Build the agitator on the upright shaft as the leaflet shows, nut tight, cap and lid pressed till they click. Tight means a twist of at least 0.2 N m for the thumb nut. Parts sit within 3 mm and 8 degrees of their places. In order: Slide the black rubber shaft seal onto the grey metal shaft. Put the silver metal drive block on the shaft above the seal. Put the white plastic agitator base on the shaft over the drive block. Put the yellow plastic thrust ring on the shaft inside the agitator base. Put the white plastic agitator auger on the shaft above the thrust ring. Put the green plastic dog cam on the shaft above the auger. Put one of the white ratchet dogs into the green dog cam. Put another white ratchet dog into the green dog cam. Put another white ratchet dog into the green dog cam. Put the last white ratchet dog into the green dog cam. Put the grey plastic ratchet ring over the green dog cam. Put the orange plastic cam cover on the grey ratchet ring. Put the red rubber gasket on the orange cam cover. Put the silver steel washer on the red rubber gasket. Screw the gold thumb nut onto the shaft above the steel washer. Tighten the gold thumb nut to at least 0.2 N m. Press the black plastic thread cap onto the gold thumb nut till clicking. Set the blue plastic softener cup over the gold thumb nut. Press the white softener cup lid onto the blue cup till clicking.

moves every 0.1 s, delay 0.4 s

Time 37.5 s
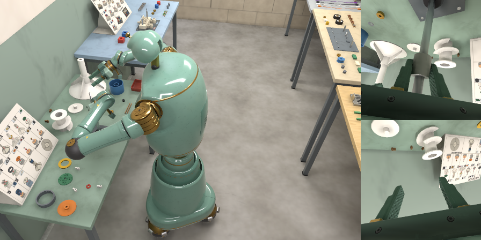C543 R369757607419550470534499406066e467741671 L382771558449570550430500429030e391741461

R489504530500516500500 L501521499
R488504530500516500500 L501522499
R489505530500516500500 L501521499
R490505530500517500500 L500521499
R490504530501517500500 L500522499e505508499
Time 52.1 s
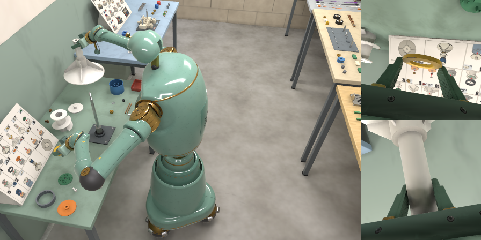C543 R343723648418551525471500404039e442734663 L349783500431564534455500410064e418731417

R512476469500488501500 L506480496500513500500
R512478467500487501500 L506480496500513500500
R513479466500486501500 L507479496500514500500
R513480466500487501500 L508480497500514500500
R512481466500487501500 L507480496500513500500
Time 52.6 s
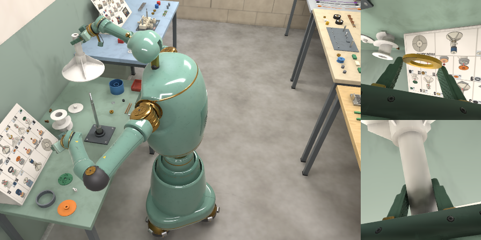C543 R348709635414551508491500400039e440729663 L352773499441564549436500423064e424724413

R511481465500486501500 L507479496500514500500
R512481465500486501500 L508478497500514500500
R512482466500487501500 L508478497501513500500
R513482467500487501500 L508480497501513500500
R514480467500487500500 L507483497500512500500
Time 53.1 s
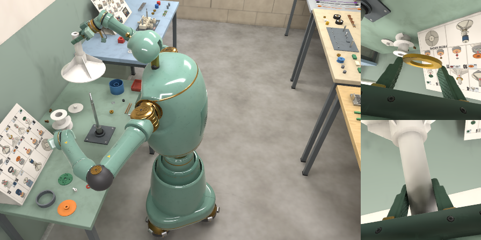C543 R355698615415551484519500402039e436722661 L356761496457564563417500444064e429718410

R514479467499487500500e487489488 L505485497500509500500
R515483466500487501500 L504488497500507500500
R516488464500487501500 L504491498500506500500
R515493463500488501500 L503494499500504500500
R514497463500489501500 L503495499500503500500
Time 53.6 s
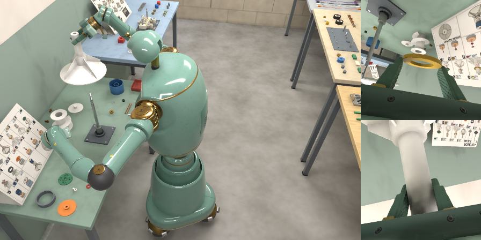C543 R362688596423551463543500410039e429715656 L359750494473564572406500465064e429717409

R514499463500490500500
R515498463500490500500e486500483
R516498463500489500500e486501482
R516499463500489500500
R515502466500490500500
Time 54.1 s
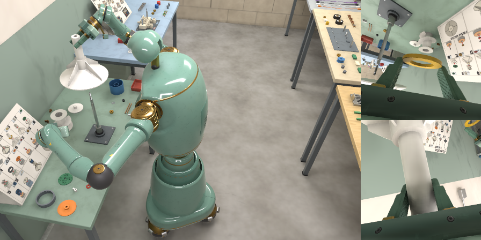C543 R369685576433551446562500422039e423713649 L360746493479564574404500473064e429716410

R513508470500491500500
R509516480500494500500
R505522491500497500500
R502520498
R501516501
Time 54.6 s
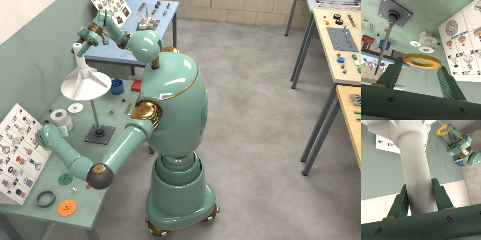C543 R376686558443551435575500434039e418713641 L360746493479564574404500473064e429716410

R502512501e501514500
R502509501e501512499
R502507500e502508501
R502505500e502505502 L501499500
R502502500e501502502
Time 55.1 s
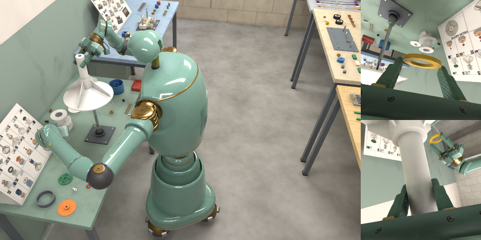C543 R378696552447550432579500439039e417721639 L360747493479564574404500473064e429716410

hold
hold
hold
R502500500
R502503500501500500500
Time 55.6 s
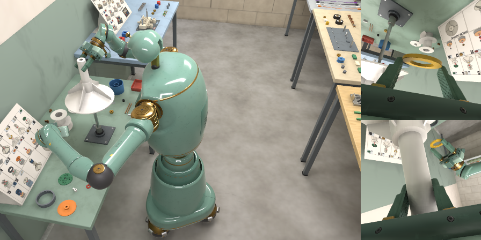C543 R379701552447551432579500439039e418726639 L360746493479564574404500473064e429716410

R502506499
R503507499501500499500
R503509500
R501510501
R501510501
R501510501
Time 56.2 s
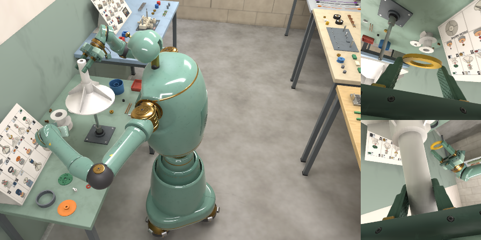C543 R379703552447551432579500439039e418727640 L360746493479564574404500473064e429716410

R501509500
R501507500
R502506501
R502505501
R501503500
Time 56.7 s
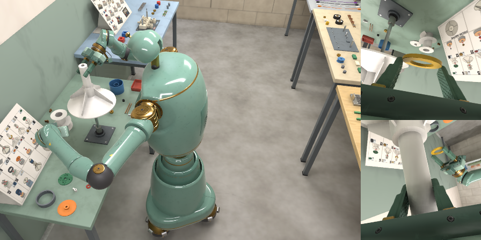C543 R379709552448552433579500439039e420732640 L360746493479564574404500473064e429716410

R501502500
R501500500
hold
hold
hold
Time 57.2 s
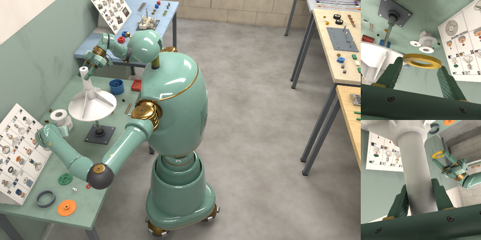C543 R379713552448552433579500439039e421735641 L360746493479564574404500473064e429716410

R501500500
R501501501
R502502501
R502502500
R501502499e500506497
R501502500e500506497
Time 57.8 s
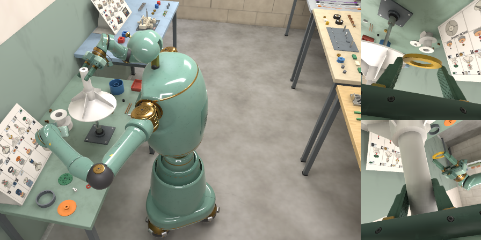C543 R379714552448552433579500439039e421735641 L360746493479564574404500473064e429716410

R501502500e500504500
R501501500
R501501500
R501502500
R501502501
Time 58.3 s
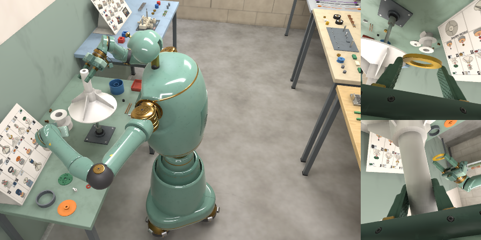C543 R379716552448552433579500439039e421738640 L360747493479564574404500473064e429716410

R502502501
hold
hold
R501498500
hold
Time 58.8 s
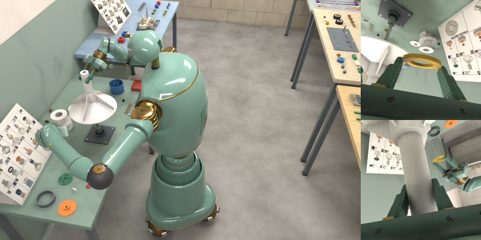C543 R379718552448552433579500439039e422739640 L360746493479564574404500473064e429716410

hold
R501500500
R501502500
R501503501
R501503501
R501502500
R501502500
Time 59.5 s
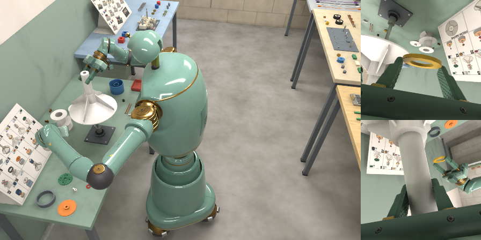C543 R379719552448552433579500439039e422741640 L360746493479564574404500473064e429716410

R501501500
R502501500
R502502500
R501503500
R501504500
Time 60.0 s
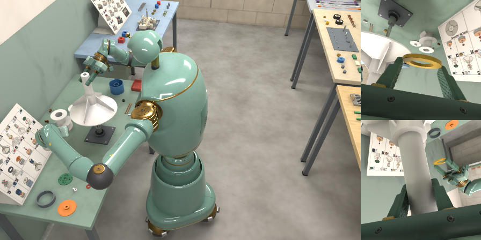C543 R379721552448552433579500439039e423742640 L360746493479564574404500473064e429716410

R501504500
hold
hold
hold
R501502501
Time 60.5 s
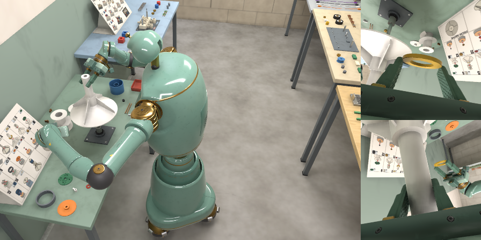C543 R379724552448552433579500439039e424745641 L360746493479564574404500473064e429716410

R501506501
R502510501
R503513500
R502515500
R501517500e509517497
R501519500e511518497
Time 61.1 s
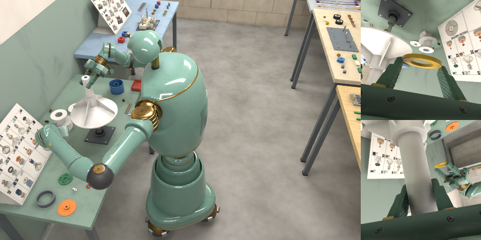C543 R379727552448552433579500439039e426747641 L360746493479564574404500473064e429716410

R501519500e511516499
R502518500
R501518500
R501518500
R502518500
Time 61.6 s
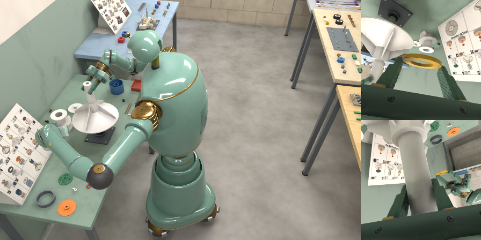C543 R379736552448552432579500439039e430755640 L360746493479564574404500473064e429716410

R502518500
R502518500
R502518500
R502518500
R502518500
